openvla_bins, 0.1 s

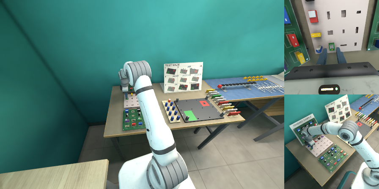R -148 9 904, 0 74 67, 11 66 -74, 28. Camera 1470, 0 -75 -67

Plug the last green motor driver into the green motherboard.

128 133 133 128 128 128 64
